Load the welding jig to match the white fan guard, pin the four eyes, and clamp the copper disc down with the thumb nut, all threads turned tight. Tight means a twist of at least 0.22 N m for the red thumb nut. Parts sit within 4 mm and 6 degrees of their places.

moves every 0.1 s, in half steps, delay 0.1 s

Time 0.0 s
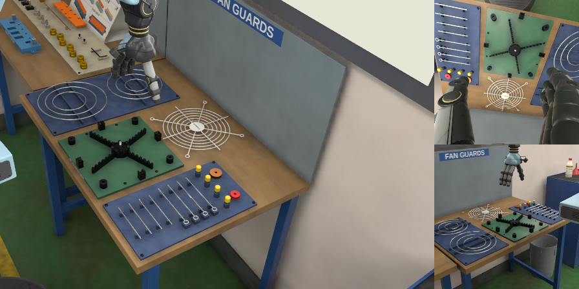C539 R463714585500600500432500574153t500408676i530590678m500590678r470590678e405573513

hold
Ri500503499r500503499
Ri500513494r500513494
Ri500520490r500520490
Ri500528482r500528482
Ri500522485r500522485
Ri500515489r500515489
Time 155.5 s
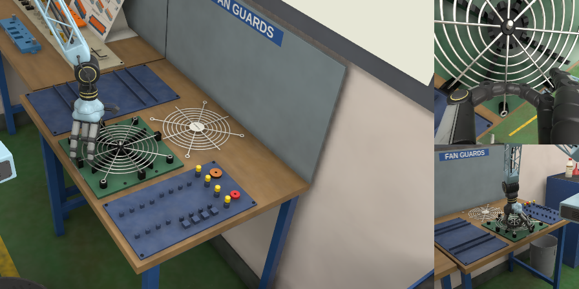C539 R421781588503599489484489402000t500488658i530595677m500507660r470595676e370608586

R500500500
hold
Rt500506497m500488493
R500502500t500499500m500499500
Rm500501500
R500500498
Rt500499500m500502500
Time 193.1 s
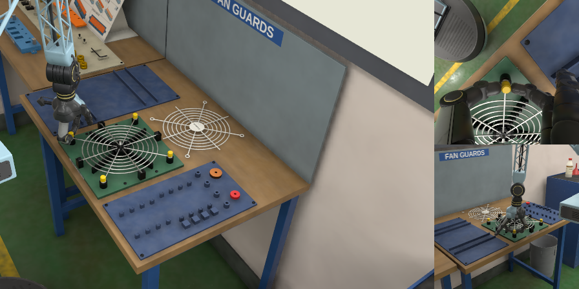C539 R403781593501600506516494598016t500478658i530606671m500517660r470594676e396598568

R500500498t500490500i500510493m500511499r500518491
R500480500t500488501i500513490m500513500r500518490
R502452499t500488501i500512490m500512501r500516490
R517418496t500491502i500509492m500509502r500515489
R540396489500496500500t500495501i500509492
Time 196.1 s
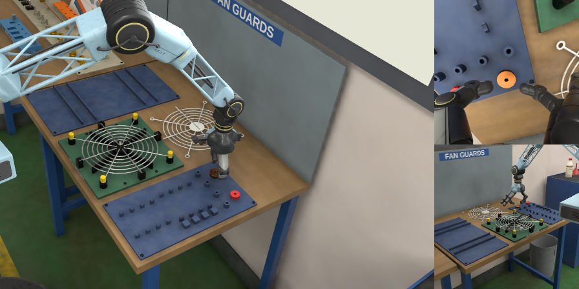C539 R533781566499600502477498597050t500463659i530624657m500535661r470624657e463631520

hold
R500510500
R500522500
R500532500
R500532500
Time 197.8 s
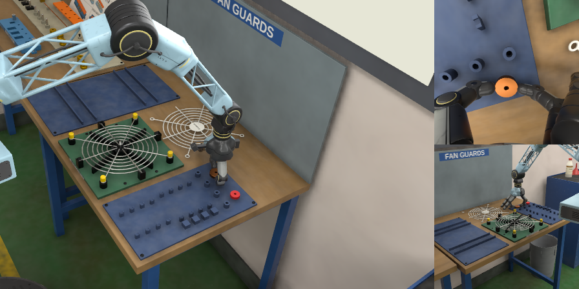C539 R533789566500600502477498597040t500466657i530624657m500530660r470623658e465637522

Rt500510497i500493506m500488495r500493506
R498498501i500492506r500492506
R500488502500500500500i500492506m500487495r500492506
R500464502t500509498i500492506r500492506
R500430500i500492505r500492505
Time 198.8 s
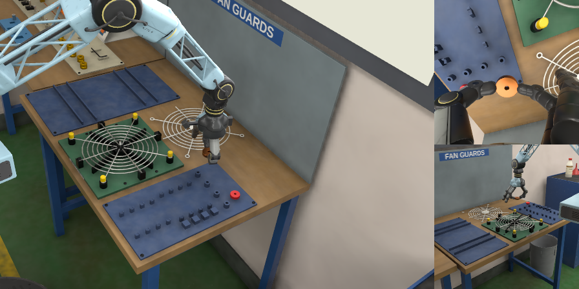C539 R518766569501600502477498597038t500469658i530602673m500530659r470602673e452614521

R349500534
R349500534
R349498534i500497501r500497501
R351498534
R351498534
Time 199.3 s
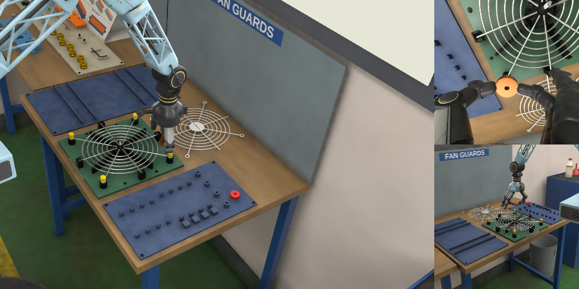C539 R480766578501600502477498597038t500469658i530595676m500530659r470595676e435600531

R355500533
R365500530
R389512523
R423528518
R458538510
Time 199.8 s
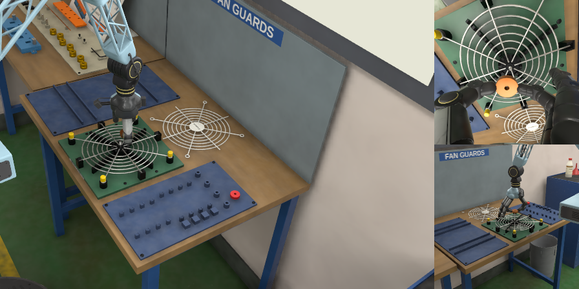C539 R449769585500600502477498597038t500469658i530594676m500530659r470594676e422594543

R483530504
R494516500
hold
hold
hold
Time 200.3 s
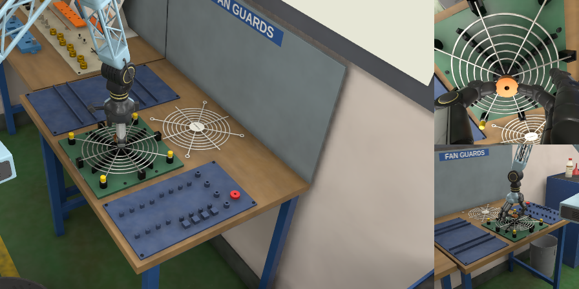C539 R447773585500600502477498597038t500469658i530594676m500530659r470594676e422597546

hold
R500506498495500503500
R502512499493500504500
R502514499493500502500
R502512500
R499510498
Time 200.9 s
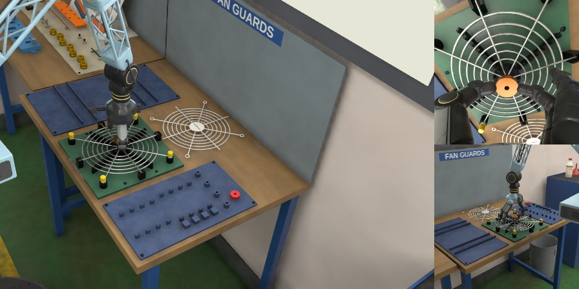C539 R447776585498600498477502597038t500469658i530594676m500530659r470594676e424600548

R499510498
R500506500
hold
R500498500
hold
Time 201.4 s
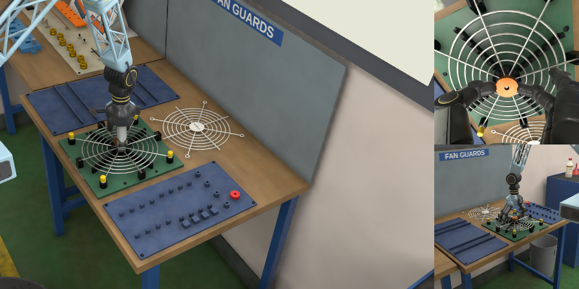C539 R447777585498600498477502597038t500469658i530594676m500530659r470594676e424601549

hold
hold
R500504500t500507497m500490497
R500510500t500502499m500497499
R500510500t500499500m500499500
R500508500m500500499
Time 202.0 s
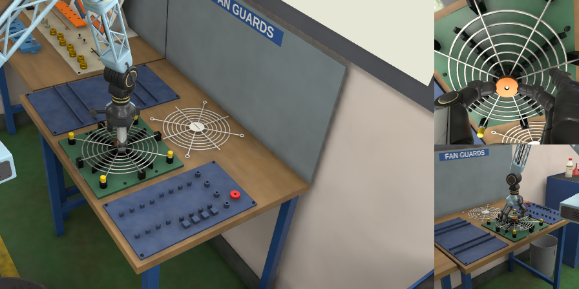C539 R447778585498600498477502597039t500469658i530595676m500531660r470595676e425602550

Rt500499500m500500499
R500506500t500499500m500501500
R500506500t500497500m500503500
R500504500t500496500m500503500
R500490498t500497500
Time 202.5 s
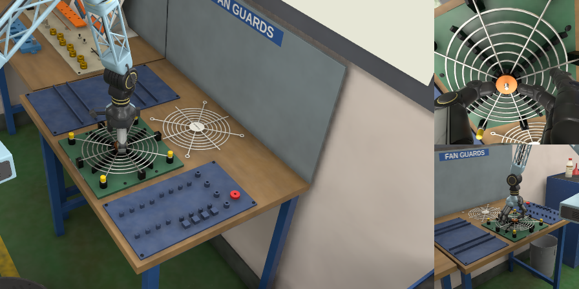C539 R447779585498600499477500597043t500466658i530595676m500532660r470596676e426602549

R500472498r500498501
R500448500
R498434501t500499500i500513493r500513493e466456473
R500440500i500517491m500501500r500520489e470460474
R500460500i500517491r500519489e482474481
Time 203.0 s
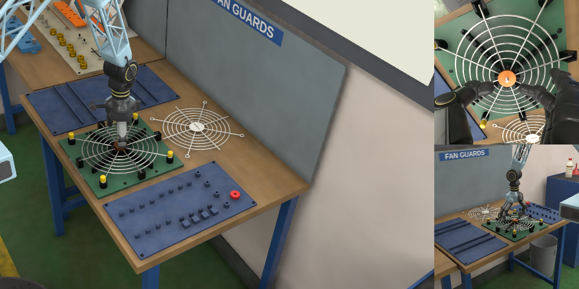C539 R447767585498600498477501597047t500464658i530604672m500534659r470604671e419594544

R500482500i500516490r500515490e494488490
R500494500i500514490r500512491e499496498
Ri500510492r500510492
Ri500506495
Rm500500501
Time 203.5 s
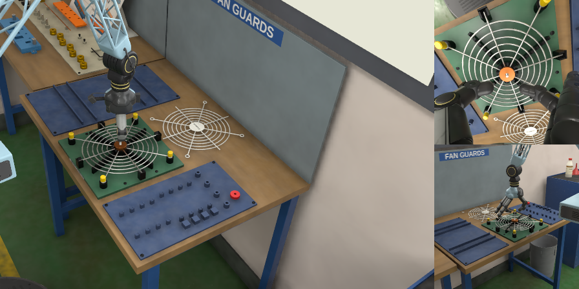C539 R447765585498600498477502597048t500464658i530622660m500534660r470622659e419592543

Rt500498503i500502498m500502503
Rt500490511m500514512
Rt500467520i500502498m500534519
Rt500455517i500503497m500543516
Rt500458508m500536507
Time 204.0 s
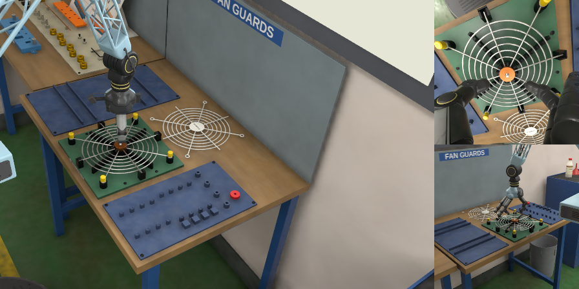C539 R447765585498600498477502597106t500437677i530622659m500566679r470624657e419592543

Rm500520501
Rt500485497m500513498
Rm500507499
hold
hold
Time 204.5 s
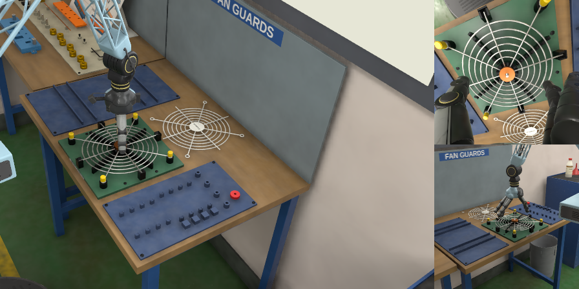C539 R447765585498600498477502597153t500408676i530622659m500591678r470624657e419592543

R521498491500498500500t500503500i500502498m500496500
R547498479500496500500t500507500m500492500
R588496461502492500500t500510500m500490500
R617496447502488500500t500511500i500503497m500490500
R635494439502486500500t500510500m500490500
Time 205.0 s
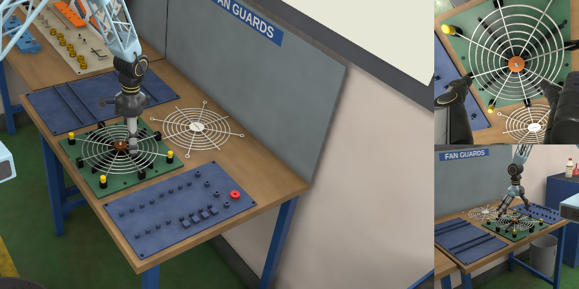C539 R462764578498600498472501596139t500418676i530621660m500580679r470624657e427594535

R637494438502484500500t500508500m500489500
R642494437502484499500t500506500m500489500
R642494437502484499500t500506500m500489500
R640494436502486499500t500506500m500489500
R639494438502486499500t500507499m500489499
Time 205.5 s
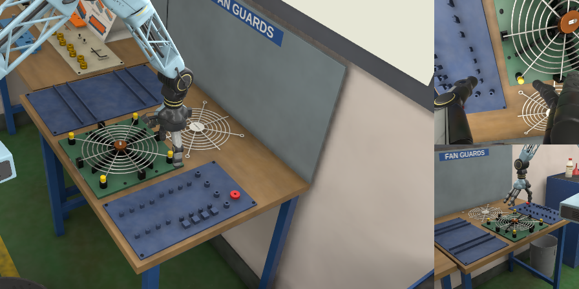C539 R498762562498600500459500591112t500428677i530621660m500563678r470624657e444602517

R639494438502484499500t500508499m500489499
R639496438502484499500t500508500m500489500
R639498438502486499500t500509500m500489501
R635504439502486499500t500509500m500488500
R619524446500488498500t500509500m500488500
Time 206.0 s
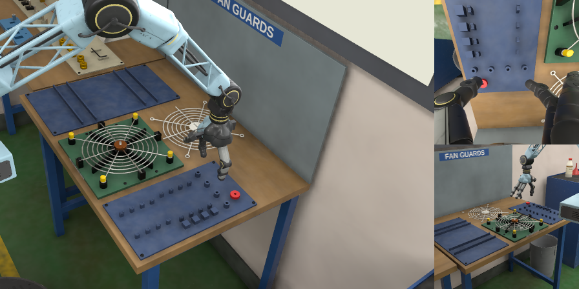C539 R536762545498600501446498584082t500440676i530621660m500545678r470624657e459617502

R598548457500490498500t500509500m500488500
R564568475500492498500t500509500m500495500
R534572486t500509500m500495500
R512556495t500510500m500496500
R502532500t500511500
